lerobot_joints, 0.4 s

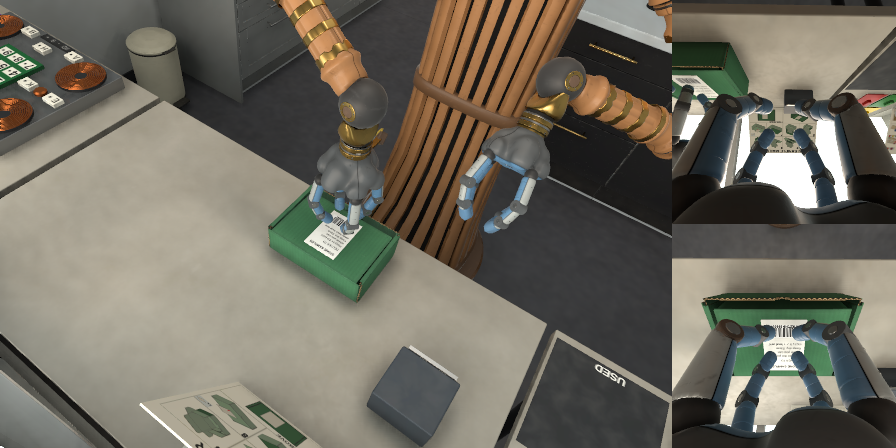R joints 16 94 -123 96 89 -57 34, 642 -1 114, 2 0 -100, 70 71 2, 42, tips 0 -31 179, 30 0 179, 0 30 179, -31 1 180. L joints 89 51 -118 146 11 -85 11, 546 245 205, 67 0 -75, -53 70 -48, 50, tips 0 35 179, 35 0 179, 0 -34 179, -35 0 179. Torso joints 515. Base. Camera 1215 288 871, -56 -29 -78, -57 82 10
{"right_j1.pos": 16.5, "right_j2.pos": 94.1, "right_j3.pos": -122.5, "right_j4.pos": 96.3, "right_j5.pos": 88.8, "right_j6.pos": -56.8, "right_j7.pos": 34.2, "right_grip.pos": 21, "right_thumb_x.pos": 0.0, "right_thumb_y.pos": -30.7, "right_thumb_z.pos": 179.2, "right_index_x.pos": 29.7, "right_index_y.pos": 0.2, "right_index_z.pos": 178.6, "right_middle_x.pos": -0.5, "right_middle_y.pos": 30.5, "right_middle_z.pos": 179.4, "right_ring_x.pos": -30.7, "right_ring_y.pos": 1.0, "right_ring_z.pos": 179.5, "left_j1.pos": 88.9, "left_j2.pos": 50.7, "left_j3.pos": -118.2, "left_j4.pos": 145.5, "left_j5.pos": 10.6, "left_j6.pos": -84.9, "left_j7.pos": 10.7, "left_grip.pos": 25, "left_thumb_x.pos": 0.0, "left_thumb_y.pos": 34.7, "left_thumb_z.pos": 178.6, "left_index_x.pos": 35.3, "left_index_y.pos": 0.0, "left_index_z.pos": 179.0, "left_middle_x.pos": -0.3, "left_middle_y.pos": -34.4, "left_middle_z.pos": 178.6, "left_ring_x.pos": -34.6, "left_ring_y.pos": 0.1, "left_ring_z.pos": 178.9, "t1.pos": 515.3, "forward.pos": 0.0, "left.pos": 0.0, "turn_left.pos": 0.0}

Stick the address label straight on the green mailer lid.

{"right_j1.pos": 16.6, "right_j2.pos": 94.4, "right_j3.pos": -122.0, "right_j4.pos": 96.5, "right_j5.pos": 89.4, "right_j6.pos": -57.4, "right_j7.pos": 33.9, "right_grip.pos": 20, "right_thumb_x.pos": 0.0, "right_thumb_y.pos": -29.5, "right_thumb_z.pos": 179.3, "right_index_x.pos": 29.7, "right_index_y.pos": 0.3, "right_index_z.pos": 178.7, "right_middle_x.pos": -0.7, "right_middle_y.pos": 30.3, "right_middle_z.pos": 179.3, "right_ring_x.pos": -29.9, "right_ring_y.pos": 0.3, "right_ring_z.pos": 179.0, "left_j1.pos": 88.9, "left_j2.pos": 50.7, "left_j3.pos": -118.2, "left_j4.pos": 145.4, "left_j5.pos": 10.6, "left_j6.pos": -84.8, "left_j7.pos": 10.7, "left_grip.pos": 25, "left_thumb_x.pos": 0.0, "left_thumb_y.pos": 34.2, "left_thumb_z.pos": 178.5, "left_index_x.pos": 35.7, "left_index_y.pos": 0.4, "left_index_z.pos": 179.2, "left_middle_x.pos": -0.7, "left_middle_y.pos": -33.8, "left_middle_z.pos": 178.2, "left_ring_x.pos": -35.2, "left_ring_y.pos": 0.1, "left_ring_z.pos": 178.7, "t1.pos": 515.4, "forward.pos": -0.1, "left.pos": 0.0, "turn_left.pos": 0.0}
